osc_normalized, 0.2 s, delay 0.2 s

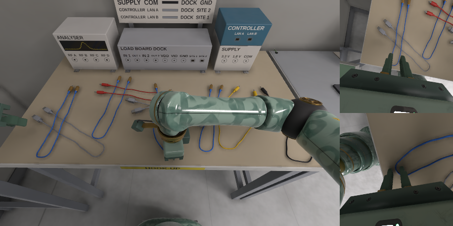R 344 -5 12, -1 0 -100, 100 9 -1, 19. L 375 403 130, 40 0 -92, 1 -100 0, 20. Base. Head 0 54. Camera 152 0 472, 59 0 -80, 0 -100 0

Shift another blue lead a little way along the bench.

[0.000, 0.000, 0.000, 0.000, 0.000, 0.000, 0.99, 0.000, 0.000, 0.000, 0.000, 0.000, 0.000, 0.64, 0.000, 0.000, 0.000, 0.000, 0.000]
